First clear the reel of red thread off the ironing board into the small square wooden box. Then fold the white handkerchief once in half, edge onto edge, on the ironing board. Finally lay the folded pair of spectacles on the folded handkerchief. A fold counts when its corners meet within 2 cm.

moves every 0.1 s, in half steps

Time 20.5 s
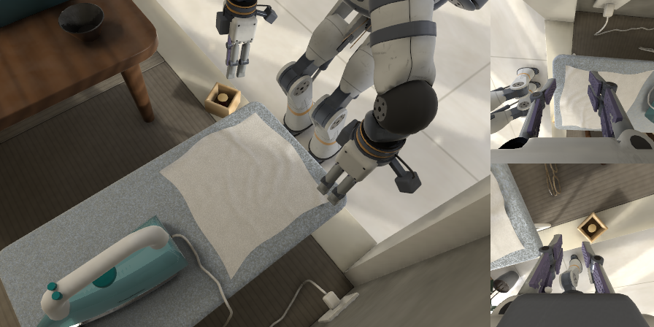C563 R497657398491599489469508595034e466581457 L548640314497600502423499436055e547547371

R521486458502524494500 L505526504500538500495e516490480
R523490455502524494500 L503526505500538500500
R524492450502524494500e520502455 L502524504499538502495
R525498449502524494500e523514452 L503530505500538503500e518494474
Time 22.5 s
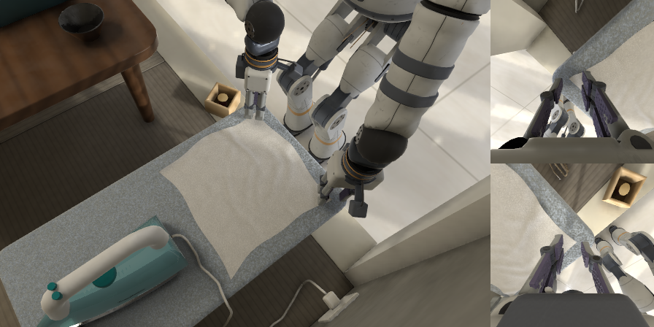C563 R511662371500600497514503599031e481588431 L550663317498600504400497506034e565546347

R500536500 L500536503
R500526500 L500524500
R500514500 L500512500
L500508500502500501497
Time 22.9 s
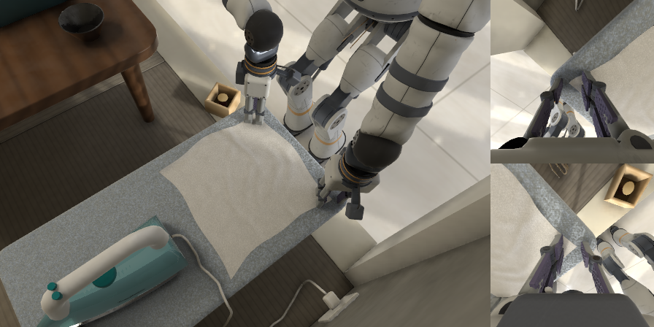C563 R511666371499600496514504599031e481591431 L550666317497600503400497506034e566549344

L500508500502500501500
hold
hold
hold
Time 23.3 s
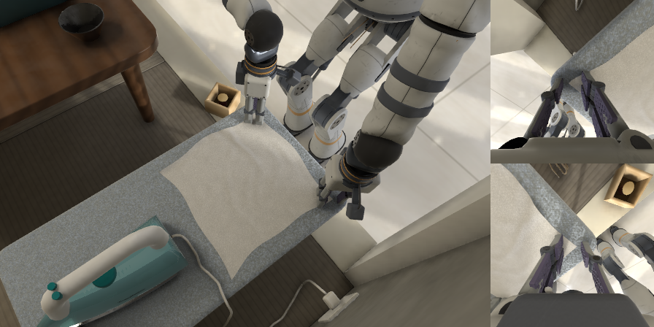C563 R511666371499600497514503599031e481591431 L551666317497600503400497506032e566549344

hold
hold
R500506497500500500493 L494508501502500501492
R499506492500500500484 L490508500502500501484e502506494
R499506489 L487508500e503506492
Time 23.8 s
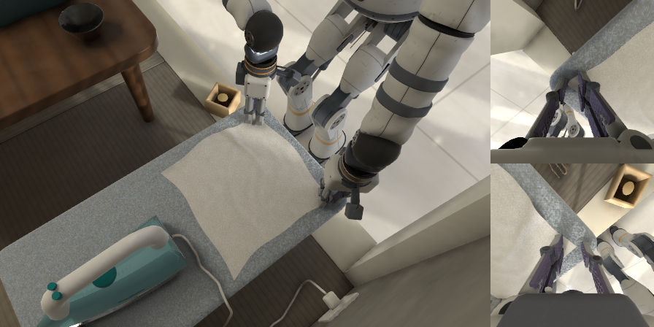C563 R511666370500600497514503599032e481591430 L549666317497600503400497506016e566549344

R497506488500500500477 L492506501500500500492e503506492
R499508489 L490508500e501506493
R497508490499500502474 L490506500501500498495e499506494
R499508492 L490508500
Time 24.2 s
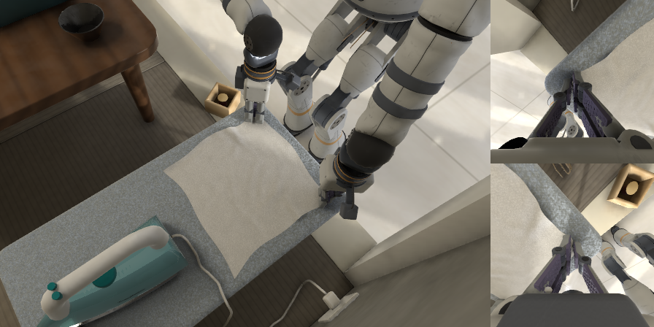C563 R510666368499600497514503599001e483592429 L547666317497600503400497506002e566550343

R499506492500500500500 L492508501
R498506493
hold
hold
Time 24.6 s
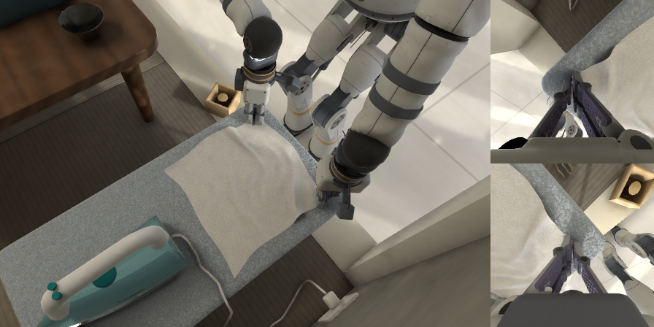C563 R510666367499600496513504599001e483592428 L546666317497600503400497506002e566550343

hold
hold
R498494499496512499500 L500494500500488503500
R497480500488522498500 L498482499499476507500
R496466499486528499500 L495466496498472506500
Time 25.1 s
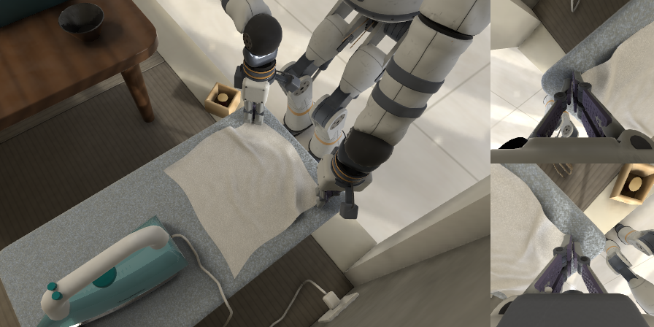C563 R510665367499600493521507598001e482590430 L546665317495600503400495498002e567548344

R492456497486528499500e481482521 L492456494498470506500
R485452490487528497500e483480522 L486452489498470506500
R477450484487528497500e484476523 L480452484497470508500
R469450478486528499500e489474517 L470450476497472508500
